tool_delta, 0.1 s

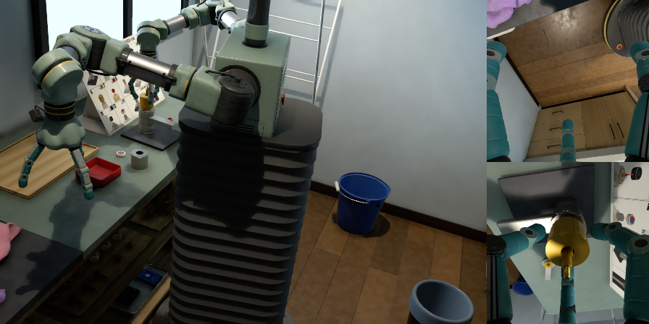R -267 830 1856, 0 100 0, -44 0 90, 60, tips 0 -38 146, 33 19 147, -34 19 146. L -313 649 986, 0 100 0, 15 0 99, 142, tips 0 82 147, 71 -41 147, -71 -41 147. Base. Camera 1786, 6 50 87, 99 -11 0

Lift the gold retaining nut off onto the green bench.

R499499501500500573503t500499500i502501500m498501500 L500500500500500500500 B500500500
